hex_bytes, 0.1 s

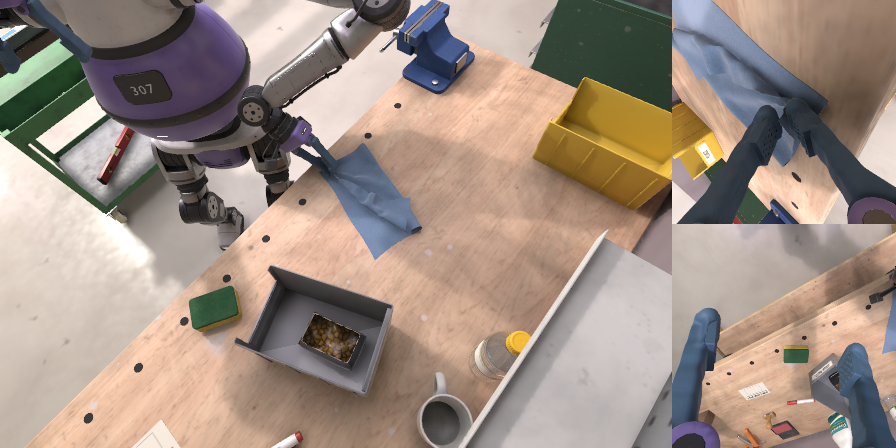R -476 363 492, 0 100 0, 100 0 6, 100. L -104 756 544, 65 71 -28, -65 70 27, 7. Camera 783, -10 89 45, 99 11 0

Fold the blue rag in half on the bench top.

800800800800800800000800800800800800800DA3
